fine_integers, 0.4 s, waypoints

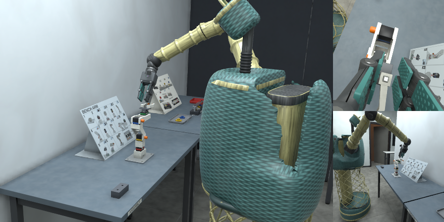R 740 -243 328, -12 55 -83, 97 24 1, 24. Base. Camera -513 1289 764, 56 -79 -25, -81 -59 3
73962,-24311,32797,-16192,-20796,-5119,2439,0,0,0

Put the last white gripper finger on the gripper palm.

68154,-24825,38797,-16181,-20801,-5106,7015,18,2,-1
